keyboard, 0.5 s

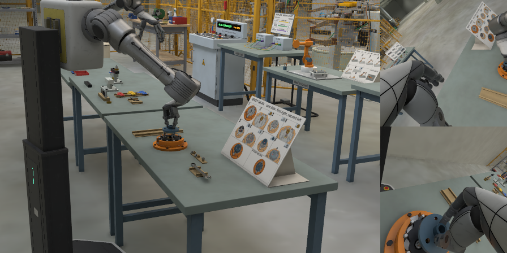R -82 640 2213, -1 100 2, -76 -2 65, 9, tips 15 32 134, 17 66 135, 7 49 68, -11 47 60. L -208 276 2587, 0 100 0, -98 0 22, 104, tips 9 10 133, 25 -112 135, 6 -113 135, -11 -113 131. Base. Camera 743, 0 28 96, 100 -2 0

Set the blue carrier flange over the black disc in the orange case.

R> a2 f5 s2 x9
